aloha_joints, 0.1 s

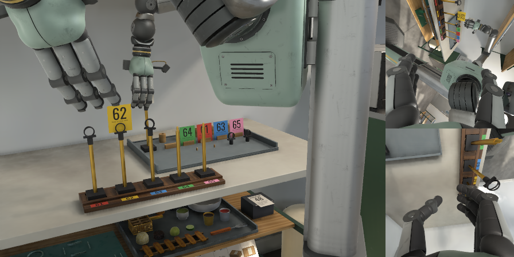R joints 116 63 -119 111 -71 12 4, 495 -325 267, 7 15 -99, -69 73 6, 29, tips 0 -24 145, 23 22 147, 0 22 147, -23 22 147. L joints 56 142 -61 129 -41 85 -132, 206 366 495, 11 -88 -47, 24 -44 87, 126, tips 0 76 145, 23 -74 147, 0 -74 147, -23 -74 147. Torso joints 894. Base. Camera -89 827 527, 32 -91 -27, -95 -32 -3
[0.975, 2.484, -1.066, 2.252, -0.715, 1.482, -2.302, 1.00, 0.000, 0.076, 0.145, 0.023, -0.074, 0.147, 0.000, -0.074, 0.147, -0.023, -0.074, 0.147, 2.025, 1.107, -2.082, 1.942, -1.240, 0.201, 0.073, 0.23, 0.000, -0.024, 0.145, 0.023, 0.022, 0.147, 0.000, 0.022, 0.147, -0.023, 0.022, 0.147, 0.894, 0.000, 0.000, 0.000]

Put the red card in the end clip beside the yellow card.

[0.973, 2.482, -1.068, 2.252, -0.715, 1.479, -2.303, 1.00, 0.000, 0.076, 0.145, 0.023, -0.074, 0.147, 0.000, -0.074, 0.147, -0.023, -0.074, 0.147, 2.018, 1.175, -2.149, 1.909, -1.209, 0.164, -0.044, 0.23, 0.000, -0.024, 0.145, 0.023, 0.022, 0.147, 0.000, 0.023, 0.147, -0.023, 0.022, 0.147, 0.895, 0.000, 0.000, 0.000]
